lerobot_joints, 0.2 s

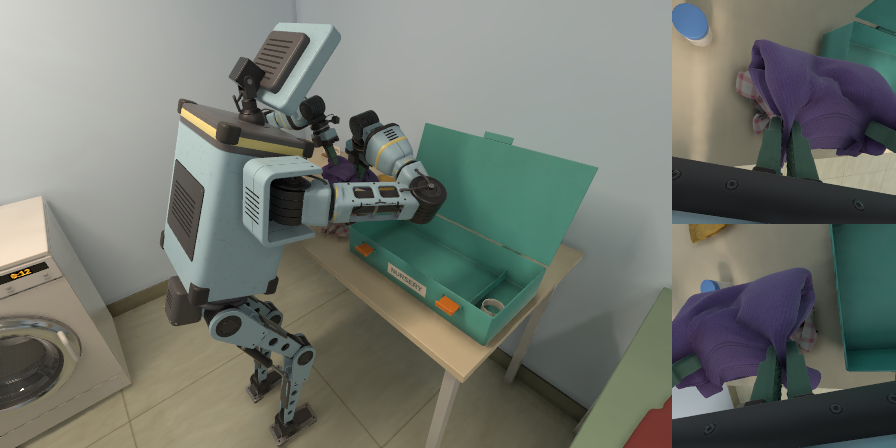R joints 102 30 -63 119 82 -94 83, 436 -51 1062, 19 31 -93, 6 -95 -31, 7. L joints 104 38 -65 123 85 -91 80, 431 87 1065, 20 -31 -93, -7 -95 31, 8. Torso joints 441. Base. Camera -264 -857 1547, 50 68 -55, 80 -60 -2
{"right_j1.pos": 101.7, "right_j2.pos": 30.1, "right_j3.pos": -62.9, "right_j4.pos": 118.9, "right_j5.pos": 81.9, "right_j6.pos": -94.2, "right_j7.pos": 82.7, "right_grip.pos": 7, "left_j1.pos": 104.1, "left_j2.pos": 37.9, "left_j3.pos": -64.9, "left_j4.pos": 122.8, "left_j5.pos": 85.3, "left_j6.pos": -90.6, "left_j7.pos": 80.4, "left_grip.pos": 7, "t1.pos": 441.4, "forward.pos": 0.0, "left.pos": 0.0, "turn_left.pos": 0.0}

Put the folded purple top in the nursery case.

{"right_j1.pos": 101.6, "right_j2.pos": 30.3, "right_j3.pos": -62.8, "right_j4.pos": 119.0, "right_j5.pos": 82.0, "right_j6.pos": -94.2, "right_j7.pos": 82.5, "right_grip.pos": 5, "left_j1.pos": 104.2, "left_j2.pos": 37.7, "left_j3.pos": -64.9, "left_j4.pos": 122.7, "left_j5.pos": 85.3, "left_j6.pos": -90.7, "left_j7.pos": 80.4, "left_grip.pos": 4, "t1.pos": 441.4, "forward.pos": 0.6, "left.pos": -5.7, "turn_left.pos": 0.0}
